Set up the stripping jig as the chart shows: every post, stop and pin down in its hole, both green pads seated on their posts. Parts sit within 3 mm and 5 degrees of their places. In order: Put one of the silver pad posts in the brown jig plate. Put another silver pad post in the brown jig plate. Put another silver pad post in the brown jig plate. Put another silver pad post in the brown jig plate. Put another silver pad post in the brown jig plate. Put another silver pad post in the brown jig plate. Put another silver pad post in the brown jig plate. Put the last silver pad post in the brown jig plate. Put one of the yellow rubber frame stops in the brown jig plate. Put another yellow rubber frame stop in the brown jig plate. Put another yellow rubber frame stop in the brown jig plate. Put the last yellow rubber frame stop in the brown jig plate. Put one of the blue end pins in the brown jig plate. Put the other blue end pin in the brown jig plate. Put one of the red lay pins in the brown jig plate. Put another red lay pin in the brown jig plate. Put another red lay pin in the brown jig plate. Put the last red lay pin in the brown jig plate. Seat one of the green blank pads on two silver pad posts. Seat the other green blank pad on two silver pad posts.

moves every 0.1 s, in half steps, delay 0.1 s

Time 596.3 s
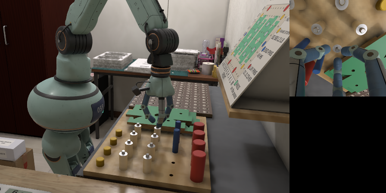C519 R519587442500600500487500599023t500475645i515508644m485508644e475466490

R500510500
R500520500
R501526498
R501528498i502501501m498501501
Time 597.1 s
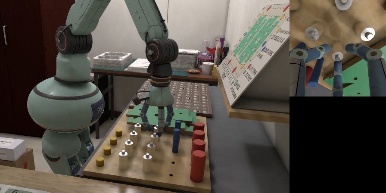C519 R519594442500600500487500599036t500474646i522513647m478513647e478469487

R500500500
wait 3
Rt500505500i496497500m505497500
hold
Rt500505500i495497500
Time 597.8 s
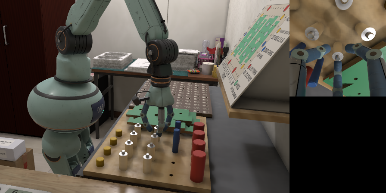C519 R519595442500600500487500599031t500477647i521512647m480512647e478469487

Rt500505500i495498500m505497500
Rt500505500i495498500m505497500
Rt500505500i495497500m505497500
Rt500500499i499499500m505497500
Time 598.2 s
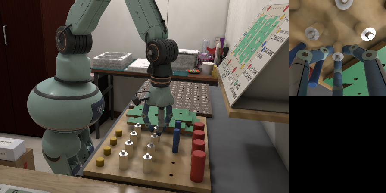C519 R519595442500600500487500599020t500482647i516510647m485509647e478469487

Rt500506497i492495496m508495496
Rt500518491i478487486m521488486
Rt500528484i467481473m532482473
Rt500529481i464480469m534481470
Rt500528482m533481471
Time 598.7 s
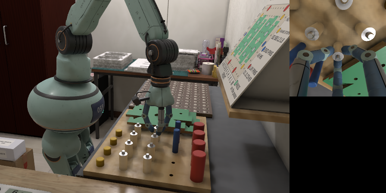C519 R519595442500600500487500599015t500484646i515509647m488507646e478469487

R500498500i465479470
R500494500t500527483
R500488500
R500484500
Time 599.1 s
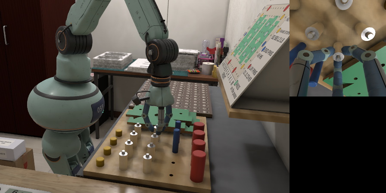C519 R519594442500600500487500599015t500485645i514509646m488507646e478469487

R502476501
R504464505
R507456522
R514456543
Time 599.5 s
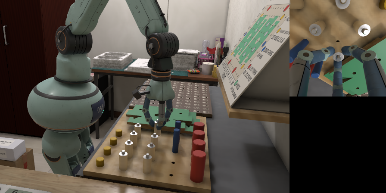C519 R519589442500600500487500599015t500485645i514509646m488507646e476467489

R522466568
R529482587
R533494599
R533498602
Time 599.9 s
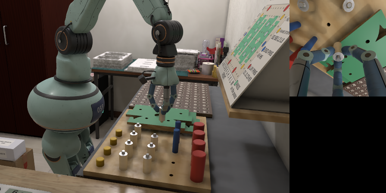C519 R524582456500600499487501599015t500485645i514509646m488507646e475461499

R532498600
R532498600503498499500
R529500601
R530498599
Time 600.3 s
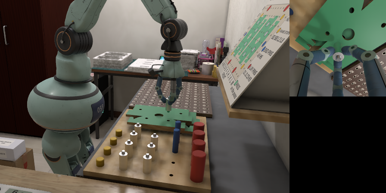C519 R531581479500600499487501599015t500485645i514509646m488507646e476458509

R530498599
R528500598
R529500601
R530500602
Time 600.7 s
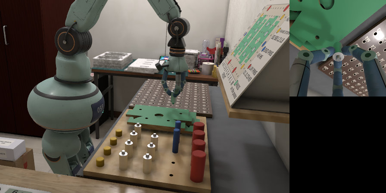C519 R538581500500600500486500599014t500485645i514509646m488506646e478457518

R532500600m534485472
R533500602
R533500602
R534500600
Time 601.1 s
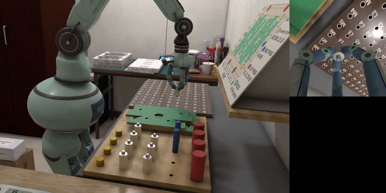C519 R545581523500600500486500599014t500485645i514509646m487505646e482459527

R533500599
R533500602t500526483i466478470m535486472
R533500602
R534498600
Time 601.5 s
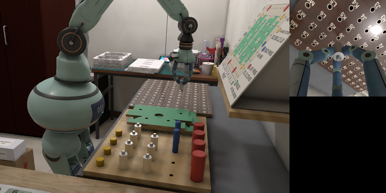C519 R552581545500600500487500599014t500485645i515509646m487505646e487462536

R534498600
R533500599
R533500599
R535502603
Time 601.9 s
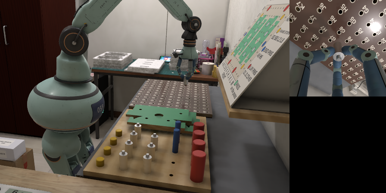C519 R560581567500600500487500599014t500485645i515509646m488506646e492468546

R533506599
R528510588
R524514579i465478469m535487472
R520520567
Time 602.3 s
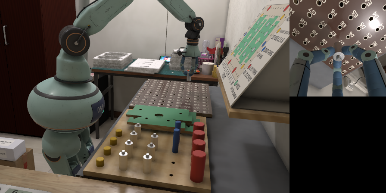C519 R567582588500600500487500599014t500485645i515509646m488506646e498477557

R515528549
R509532533
R505528518
R502522508
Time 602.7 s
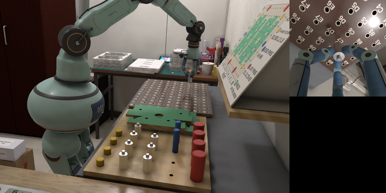C519 R570588600500600500487500599014t500486645i515509646m488507646e502485564

R499514502t501525485
hold
hold
hold
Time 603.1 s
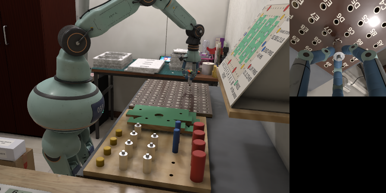C519 R570591601500600500486500599014t500486645i516508646m488507645e503487565

R505502496502500501500
R511504495505500503500
R511504495504500505500
R508502496502500504500
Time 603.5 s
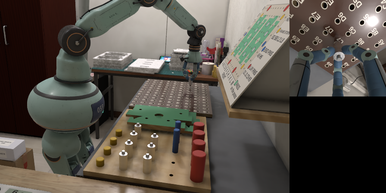C519 R572591600498600502487497599014t500485645i516508646m489507645e504488564

R504502498t501525485i464479468m534486473
hold
hold
R500502500
R499504502
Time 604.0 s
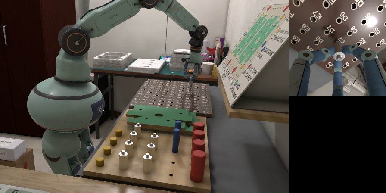C519 R572592600497600503486497599014t500486645i516508646m489507645e505490564

R499508502
R499512502
R500514500
R500512500t501524485i463479468m533486474
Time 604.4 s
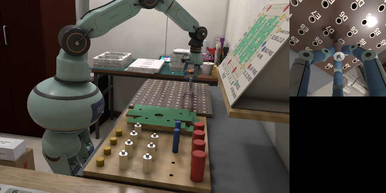C519 R572593600497600503486497599014t500486645i516508646m489507645e505490564

hold
hold
Rt501519490i470483478m526488482
Rt500507497i489493494m510496495
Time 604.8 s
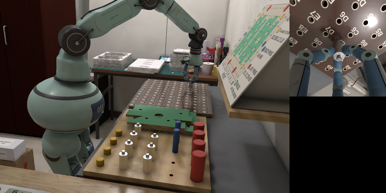C519 R572595600497600503486497599014t500485645i516508646m488507645e505491564

R500502500t500499500i501500500m499500500
Rt500497500i502501500m498502500
Rt500495500i504502500m496503500
Rt500491500i506504499m491506500
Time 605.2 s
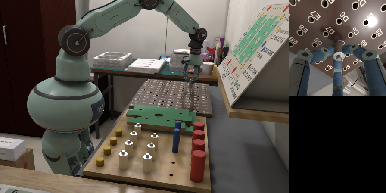C519 R572595600497600503486497599019t500483646i518509647m486508646e505491564

Rt500492501m491505501
Rt500495501i503502500m494503501
hold
hold
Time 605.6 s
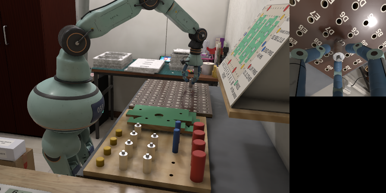C519 R572595600497600503486497599036t500474646i523513646m478513647e505491564

R501498498i499500500
R499484497
R498466496
R488454475
R478450447
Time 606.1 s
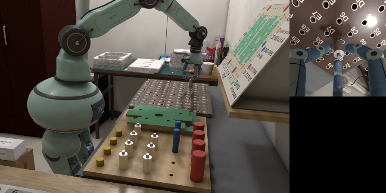C519 R572591600497600503486497599036t500474647i523513647m478513647e504489563

R468460418
R461476404
R458488397
R458494397
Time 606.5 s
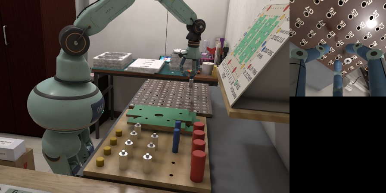C519 R565583584498600503487496599036t500474647i522513647m478513647e498476554

R457496402497500501500
R456496403
R456498403
R456500401
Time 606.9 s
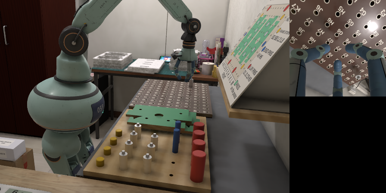C519 R556582562498600503486497599036t500474647i522513647m478513647e491466543

R456500401498500499500
R454500400
R453500397497500501500
R452500398497500501500
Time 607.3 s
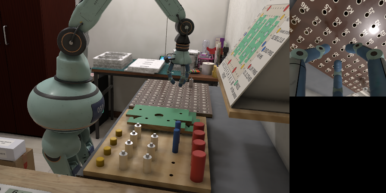C519 R546582540499600503486497599036t500474647i522513647m478513647e484460533

R454500400
R457502402497500501500
R458502400
R457500399497500501500
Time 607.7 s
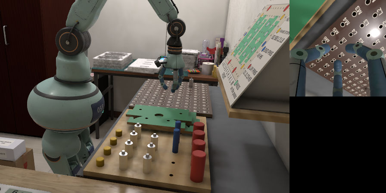C519 R535582517499600502486498599036t500474647i522513647m478513647e477456524

R457500402
R457500402
R457500402497500501500
R456500401
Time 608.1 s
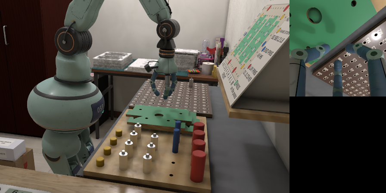C519 R526582496499600502486498599036t500474647i522513647m478513647e473455516

R456500396
R458500397498500499500
R458502397
R458504397497500501500
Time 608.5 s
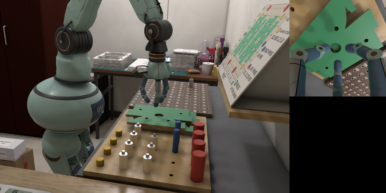C519 R516582474500600502486498599036t500474647i522513647m478513647e469455507

R460506406
R463508415
R472510431
R480512448
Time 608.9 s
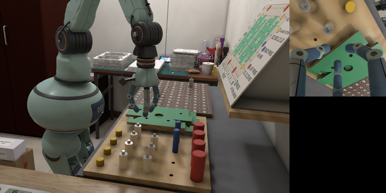C519 R507584453500600501486499599036t500474647i522513647m478513647e467458497

R488512468
R493514486
R496508495
hold
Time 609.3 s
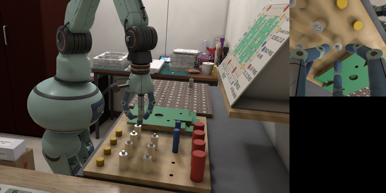C519 R503586445500600501486499599036t500474647i522513647m478513647e468460492

hold
hold
R500512500
R498522499
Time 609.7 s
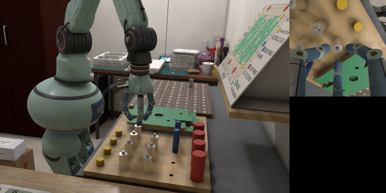C519 R503587445500600500486500599036t500474647i522513647m478513647e468460492

R500528500
R501528498
R501524498
R500516500
